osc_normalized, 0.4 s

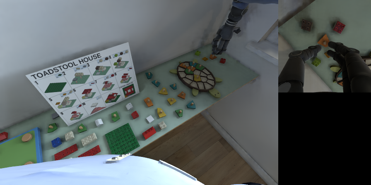R 990 -353 63, -1 0 -100, -98 -18 1, 18, tips 0 -21 177, 15 20 179, -15 19 178. Base. Camera 129 11 613, 56 13 -82, 22 -97 -1

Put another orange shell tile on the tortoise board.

[-0.001, 0.000, -0.037, 0.000, 0.000, 0.000, 0.76, 0.000, 0.000, 0.000, 0.000, 0.000, 0.000, 0.000, 0.000, 0.000, 0.000, 0.000, 0.000]
